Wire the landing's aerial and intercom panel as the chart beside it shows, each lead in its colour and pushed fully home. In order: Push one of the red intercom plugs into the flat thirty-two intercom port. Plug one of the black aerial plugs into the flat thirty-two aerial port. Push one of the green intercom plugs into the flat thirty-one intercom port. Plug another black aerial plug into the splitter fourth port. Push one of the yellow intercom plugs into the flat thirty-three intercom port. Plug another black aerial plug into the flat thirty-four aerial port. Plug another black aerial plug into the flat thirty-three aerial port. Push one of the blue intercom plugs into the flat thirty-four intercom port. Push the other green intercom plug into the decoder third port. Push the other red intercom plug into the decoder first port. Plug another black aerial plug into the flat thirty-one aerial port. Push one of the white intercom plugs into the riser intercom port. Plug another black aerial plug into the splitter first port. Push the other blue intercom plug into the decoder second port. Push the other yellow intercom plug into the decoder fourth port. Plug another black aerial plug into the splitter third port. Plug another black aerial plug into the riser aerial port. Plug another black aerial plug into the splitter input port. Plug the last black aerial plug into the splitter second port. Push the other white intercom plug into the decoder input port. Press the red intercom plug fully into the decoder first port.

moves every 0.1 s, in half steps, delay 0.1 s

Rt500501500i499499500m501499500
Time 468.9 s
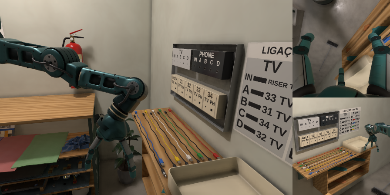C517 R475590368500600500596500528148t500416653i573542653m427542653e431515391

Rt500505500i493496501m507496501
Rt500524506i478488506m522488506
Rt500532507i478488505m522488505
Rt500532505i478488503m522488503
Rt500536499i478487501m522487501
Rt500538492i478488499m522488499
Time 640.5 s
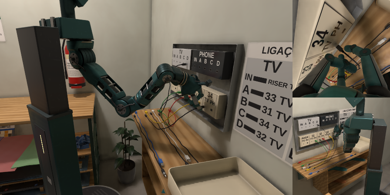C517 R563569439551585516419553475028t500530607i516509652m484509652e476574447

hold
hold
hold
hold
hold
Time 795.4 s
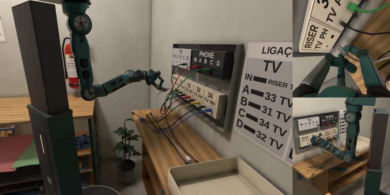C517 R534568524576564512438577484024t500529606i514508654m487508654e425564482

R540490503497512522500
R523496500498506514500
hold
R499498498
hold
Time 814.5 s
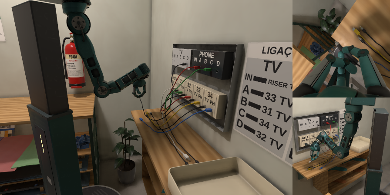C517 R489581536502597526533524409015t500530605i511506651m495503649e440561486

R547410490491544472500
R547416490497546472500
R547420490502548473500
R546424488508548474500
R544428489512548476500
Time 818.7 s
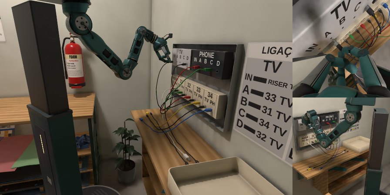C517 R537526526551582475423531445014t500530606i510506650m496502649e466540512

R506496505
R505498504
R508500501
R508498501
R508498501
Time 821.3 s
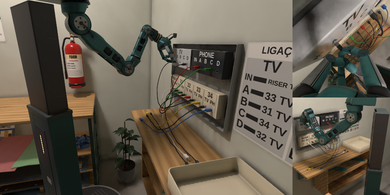C517 R542525528548583472421527446015t500530605i511506650m495503650e470536513

R493502498
hold
hold
hold
Rt500500502i509505499m489506501
Rm491505500
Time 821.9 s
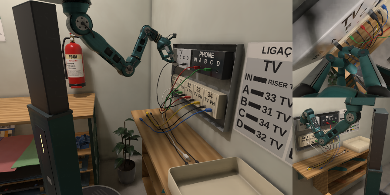C517 R542525527548583472421528445015t500530605i510506650m496502649e469537513

Ri509505499m491505500
Rt500500499i507504501m489507502
Rt500499498i501501502m493504503
Ri499499503m497502503
hold
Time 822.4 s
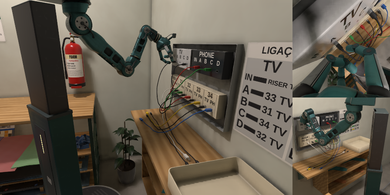C517 R541525527548583472421528445032t500529605i520512650m482511651e469537513

Ri498499502
Rt500501501i498499501
Rt500501502
hold
hold
R486494501502488499500
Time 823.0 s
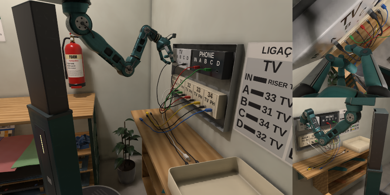C517 R541525527548583472421528445030t500530606i517510653m483510652e469537513

R466490501502474496500
R446488498500462493500
R435492496497454492500
R430510493495448496500
R429532488490446500500
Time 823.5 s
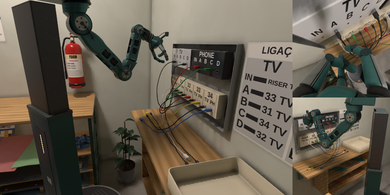C517 R528524528559580490446530421030t500530606i517510653m483510652e464545507

R432556486485446506500
R436574485482446513500
R442588483480448517500
R446598478481450522500
R452606473485452526500
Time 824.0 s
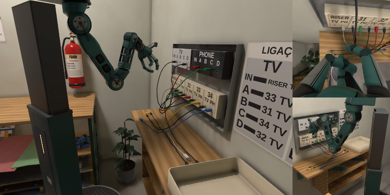C517 R511544524551586504487513402030t500530606i517510653m483510652e452555492

R460610470489456528500
R467614470494460529500
R470616470501464532500
R473618468510470533500
R474618465516476531500
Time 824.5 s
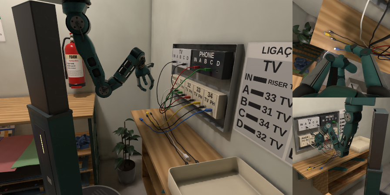C517 R501574516523596517520512403030t500530606i517510653m483510652e439561481

R475618464523480530500
R479614466531486532500
R482608469542494529500
R485598474546502525500
R490580480544512522500
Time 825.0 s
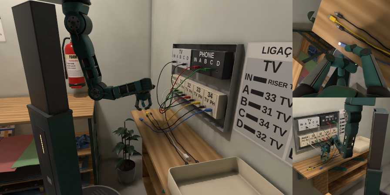C517 R495603509496587548522548415030t500530606i517510653m483510652e436562475

R496560485539518518500
R497542490530518513500
R497526492522514509500
R499512496511508504500
hold
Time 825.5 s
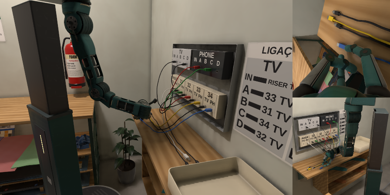C517 R494613507495571570505570429030t500530606i517510653m483510652e438561472

hold
hold
R496500515
R494502529
R496512531
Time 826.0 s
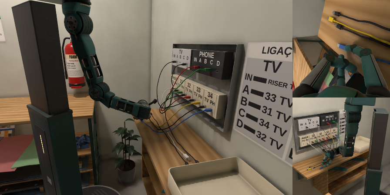C517 R494613510495572569505570428030t500530606i517510653m483510652e437562473

R498522524500498500500
R499528516
R502526506
R503518500
hold
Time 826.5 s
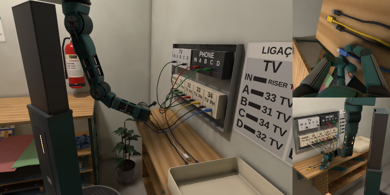C517 R494618513494572570506570429028t500530606i516509652m483510652e440561473

R497504500i502501500
Ri503502501m498501502
R497504500498500501500i504502501
Ri505503502m496502503
R500502500i505503503m495503503
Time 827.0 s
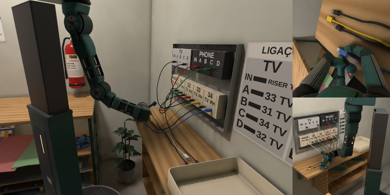C517 R494619513495572569506570428028t500530606i517510652m485509652e440561473

R500502500i506503503m493504503
hold
hold
Ri486492495m515491494
hold
Ri488493496
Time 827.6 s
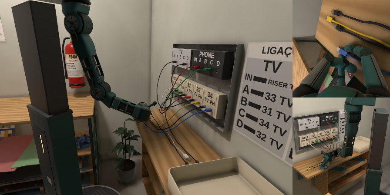C517 R494619513494572569506569428025t500530606i514508652m487508653e440561473

Ri490496497m511494495
Ri490496497
Ri490496496
Ri490496496
hold
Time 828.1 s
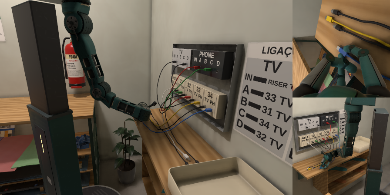C517 R494619513495572569506569428024t500530606i514508653m487508653e440561473

hold
R498492501
R497484500
R498474501
R500468500
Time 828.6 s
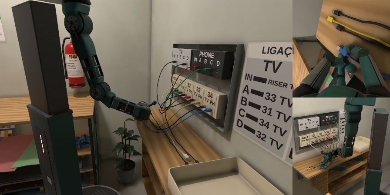C517 R493616513494572569506569428024t500530606i514508654m487507653e438562473

R500462500
R497464500
R497478500
R500492500
hold
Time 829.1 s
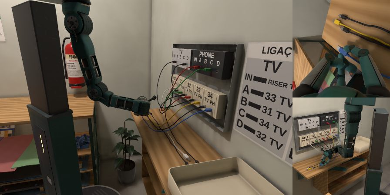C517 R493609513494572569506569428024t500530606i514508654m487507653e435562474

hold
hold
hold
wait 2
R499492498496498488500
R498480497490494477500
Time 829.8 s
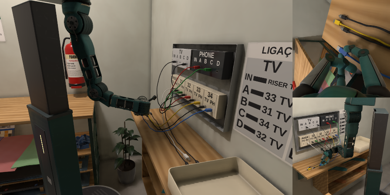C517 R493608513496573568508568427024t500530606i514508654m487507653e434562474

R498462491485492466500
R502446483480494460500
R512424463475504464500
R525408444471514472500
R537402432470526480500
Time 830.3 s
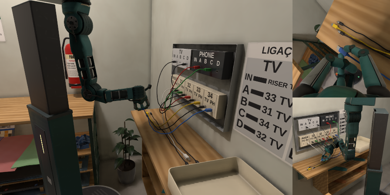C517 R496592505520583552525547415024t500530606i514508654m487507653e426564476

R542406429473536488500
R546410428478542491500
R550412427484546492500
R553416428490550493500
R553422428492552493500
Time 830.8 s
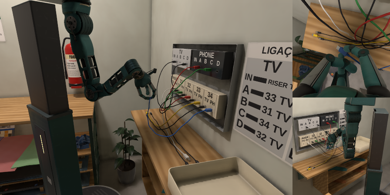C517 R509568484542588524493529405024t500530606i514508654m487507653e434562472

R552426426495554494500
R551430424500554493500
R551432424504554492500
R550434427508554491500
R552436429512552489500
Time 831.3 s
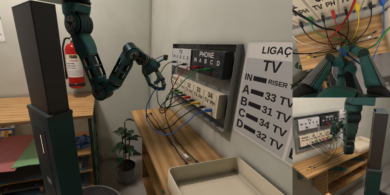C517 R523550464553585501450532420024t500530606i514508654m487507653e446558465

R552438433516550488500
R557438442523548488500
R560436453528546487500
R565438464532540486500
R571442474536536488500
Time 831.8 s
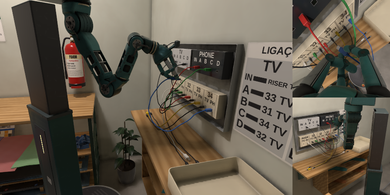C517 R539533449560580496427553456024t500530606i514508654m487507653e458552459

R576452485538530491500
R578464494537524492500
R570476503531518494500
R556486508522512499500
R530494507510506500500
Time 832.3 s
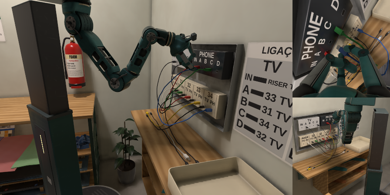C517 R557524448564576507424565489024t500530606i514508654m487507653e470543457

hold
hold
R498500501
hold
hold
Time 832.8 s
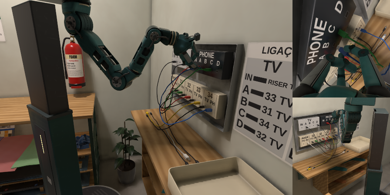C517 R559524448565576507424565491024t500530606i514508654m487507653e470543457

hold
R505500506495500494500
R508502511489502488500
R506502508490502490500
hold
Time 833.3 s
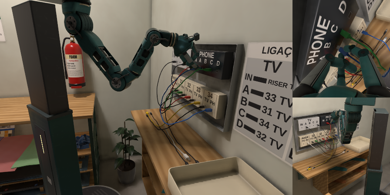C517 R560524449569573502428568488024t500530606i514508654m487507653e468545460

hold
R500500500
hold
hold
hold
R501500502497500500500
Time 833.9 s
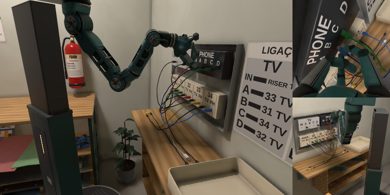C517 R560524449569572502428569488024t500530606i514508654m487507653e468545460

R503500500494500499500
R506500501494500499500
R507500502
R508500501
R508500501
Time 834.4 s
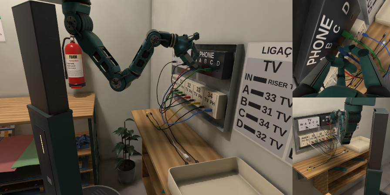C517 R561524450569572500429568486024t500530606i514508654m487507653e469545461

R510498503
R508498504
hold
hold
hold
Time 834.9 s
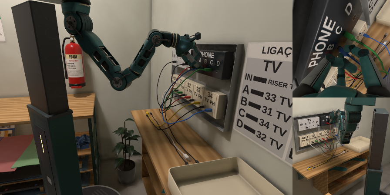C517 R563524450569572500429568486024t500530606i514508654m487507653e470544461

hold
hold
R508500501
R512500503
R514500505
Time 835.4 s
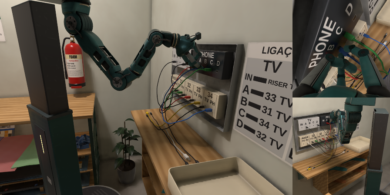C517 R563523450569572500429569486024t500530606i514508654m488507653e470544461

R512502503
R511504502
hold
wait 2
Ri507504500m495503500
Ri510506500m492504500
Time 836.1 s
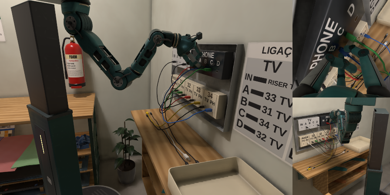C517 R564523450569572500429568486024t500530606i515508654m488507653e471544461

Ri509505499m490506500
R504502502i506503500m490506501
Ri499500500m491505502
Ri497498501m493504504
Rm499501503
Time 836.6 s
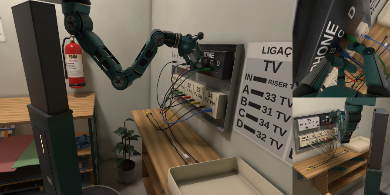C517 R565523449569572500429569486035t500530606i523513653m481511652e471543461

Ri497498500m505497502
Ri498499500m507496501
Rm509495500
Rm507496498
Rm504498496
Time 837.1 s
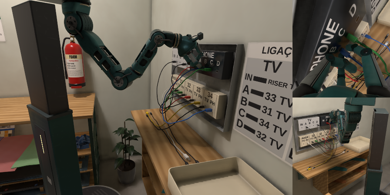C517 R565524451569572500429568485028t500530606i520511654m487507655e471544461

R498500497m497502498
R488502494m491505499
R475504494m491505499
R471510494m491505499
R475512494i500500499m499501500
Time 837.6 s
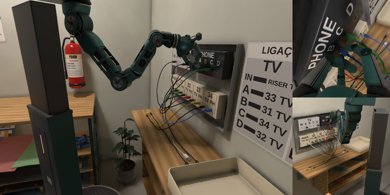C517 R562524450569572500429569486033t500530606i519511654m481511652e468546461

R485510496i501500499m502499501
hold
hold
hold
Ri499499500
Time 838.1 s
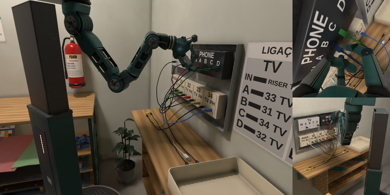C517 R559526449569572500429569486032t500530606i520512653m482510653e466547461

Ri485492495m516491493
Ri481489490m518489489
Ri482489489m518490489
Ri483490488m517490487
Ri483490487
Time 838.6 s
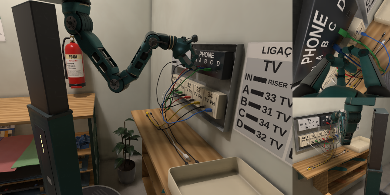C517 R559526449569572500429568485017t500530606i510506649m492505648e466547461

hold
Rt500500499
Rt500499498i484491488
hold
hold
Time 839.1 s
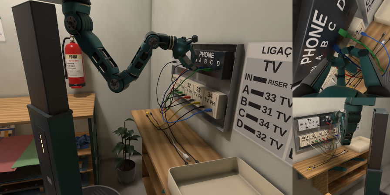C517 R559526449569572500428568485015t500529605i509505648m492505648e466547461

hold
R507502502
R514506505
R519508506
R522508506
R526506505
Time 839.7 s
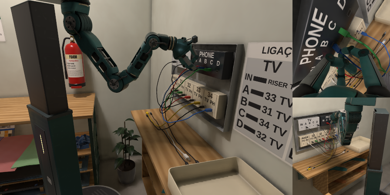C517 R560527450569572500429568485015t500529605i509505647m493504647e467547461

R528506504
R526506505t500500499
R525504506
hold
Rt500500501
